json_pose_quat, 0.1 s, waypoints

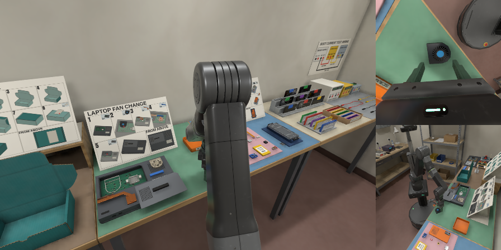R 490 229 38, 0 1 -100, -97 -26 0, 72. Base. Camera -88 42 660, 76 38 -52, 45 -89 0
{"arm": {"position": [0.490, 0.229, 0.038], "rotation": [0.003, -0.792, 0.610, 0.000], "gripper": 0.072}, "base": [0.000, 0.000, 0.000]}

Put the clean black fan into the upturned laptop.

{"arm": {"position": [0.491, 0.215, 0.038], "rotation": [0.001, -0.785, 0.619, 0.001]}, "base": [0.000, 0.000, -0.001]}
